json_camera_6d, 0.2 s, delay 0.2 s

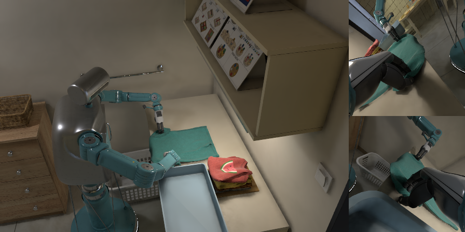R -39 296 1882, 2 73 68, -14 -67 73, 27, tips 15 27 124, 21 69 125, 4 69 125. L -99 98 2153, 6 86 51, -27 -48 83, 14, tips 16 -36 122, 21 -65 125, 4 -65 125. Base. Camera 1378, -3 -80 -60
{"right": {"position": [-0.039, 0.296, 1.882], "rotation": [-0.989, 0.111, -0.094, -0.144, -0.672, 0.727], "gripper": 0.027, "thumb": [0.015, 0.027, 0.124], "index": [0.021, 0.069, 0.125], "middle": [0.004, 0.069, 0.125]}, "left": {"position": [-0.099, 0.098, 2.153], "rotation": [-0.960, 0.191, -0.204, -0.272, -0.478, 0.835], "gripper": 0.014, "thumb": [0.016, -0.036, 0.122], "index": [0.021, -0.065, 0.125], "middle": [0.004, -0.065, 0.125]}, "base": [0.000, 0.000, 0.000]}

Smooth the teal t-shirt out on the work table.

{"right": {"position": [-0.039, 0.297, 1.883], "rotation": [-0.989, 0.110, -0.096, -0.145, -0.671, 0.727], "gripper": 0.005, "thumb": [0.017, 0.042, 0.119], "index": [0.021, 0.059, 0.123], "middle": [0.004, 0.064, 0.124]}, "left": {"position": [-0.099, 0.100, 2.154], "rotation": [-0.960, 0.190, -0.204, -0.272, -0.479, 0.834], "gripper": 0.028, "thumb": [0.015, -0.024, 0.125], "index": [0.021, -0.068, 0.125], "middle": [0.004, -0.068, 0.125]}, "base": [0.000, 0.000, 0.000]}
